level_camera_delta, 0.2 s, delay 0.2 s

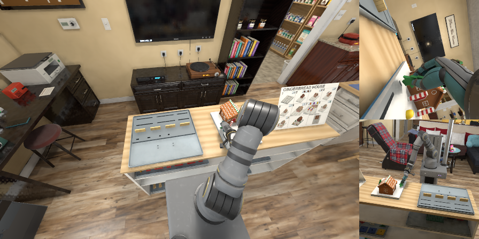R 297 644 489, 26 78 57, -33 -48 81, 2, tips 13 33 104, 20 48 105, 5 47 105. Base. Camera 1555, 0 76 65, 100 0 0

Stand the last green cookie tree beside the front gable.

R499509498500500500498t501512496i499495498m500494497 B500500500
